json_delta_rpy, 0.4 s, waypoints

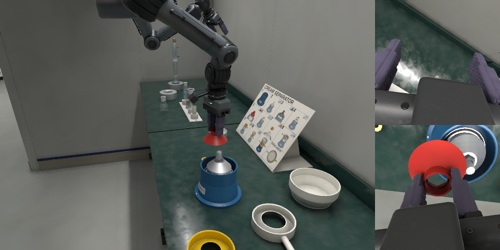R 293 -472 236, 0 0 -100, 33 -95 0, 36. L 574 334 501, 61 25 -75, 40 -92 2, 94. Base. Camera 18 -1290 642, 19 89 -41, 98 -21 -2

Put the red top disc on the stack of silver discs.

{"right": {"position": {"x": -1.9, "y": -55.3, "z": -13.3}, "rotation": {"roll": -0.2, "pitch": -0.4, "yaw": 2.9}, "grip": 0.34}, "left": {"position": {"x": 0.0, "y": 0.2, "z": 0.1}}, "base": {"forward": 0.0, "left": -0.1, "turn_left": 0.0}}
